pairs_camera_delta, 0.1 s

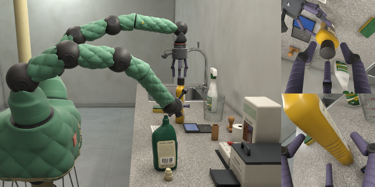R 198 63 1547, 26 3 96, 96 5 -26, 96. L 207 -97 1537, 1 98 22, -80 -12 59, 56. Camera 507, -1 -98 -22

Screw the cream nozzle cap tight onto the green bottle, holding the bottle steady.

R: position x=-21 y=-3 z=-61 rotation rx=-3.0 ry=+1.6 rz=-2.7 grip=-40 | L: position x=-18 y=-14 z=-27 rotation rx=+0.4 ry=-6.8 rz=-6.1 grip=+40
